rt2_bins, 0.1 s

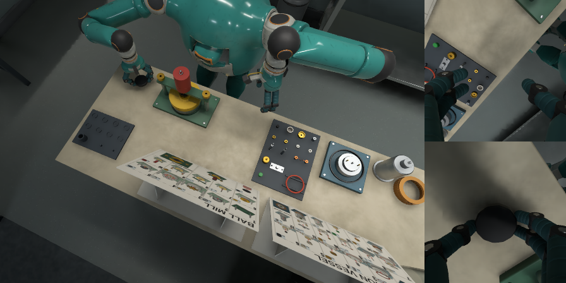R 321 -252 25, 0 0 -100, -75 66 0, 48, tips 0 -32 145, 12 33 146, -12 32 147. L 324 265 242, 0 0 -100, -83 -56 0, 73, tips 0 46 145, 12 -45 146, -12 -45 146. Base. Camera 756 271 917, -31 -13 -94, -39 92 0

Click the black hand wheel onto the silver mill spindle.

0 128 128 128 128 128 128 189 128 128 128 128 128 128 128 128 128 128 128 128 128 128 128 106 128 128 128 128 128 128 128 128 128 128 128 128
